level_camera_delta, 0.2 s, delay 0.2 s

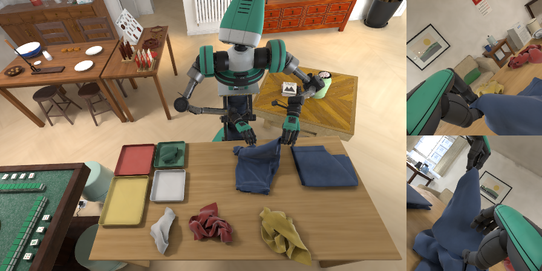R 202 991 704, 29 71 -64, 29 -70 -65, 43, tips 15 18 124, 21 76 125, 4 76 126, -12 76 121, -27 78 109. L 332 855 592, -16 88 -44, 31 47 83, 0, tips 15 -30 125, 19 -45 123, 5 -46 125, -12 -47 122, -28 -88 110. Base. Camera 1108, -7 79 61, 100 9 0

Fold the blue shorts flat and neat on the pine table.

R499499498501501500499t500500500i500500500m500500500r500500500l500500500 L501502496500500500499t502476491i500509496m500506497r500499500l500499500 B500500500
